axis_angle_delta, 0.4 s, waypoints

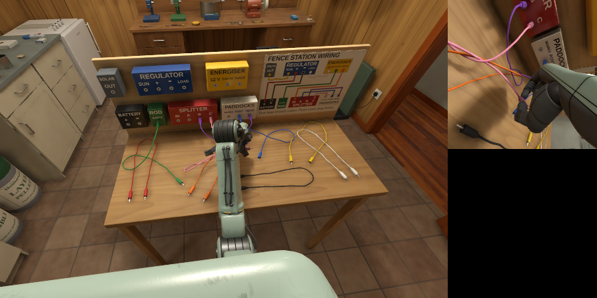R 194 612 70, 48 -4 -88, 3 100 -3, 0, tips 22 42 129, 25 69 131, 8 53 78, -14 51 69. Base. Head 83 48. Camera 39 78 682, 8 66 -74, 99 -12 0

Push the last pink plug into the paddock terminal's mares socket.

position: -1.1 1.7 1.7; rotation: -0.16 -0.02 0.99 12.0; thumb: 0.1 0.6 -0.3; index: 0.1 -0.5 -0.3; middle: 0.0 0.0 -0.1; ring: 0.0 0.1 -0.1
base: 0.0 0.0 0.0
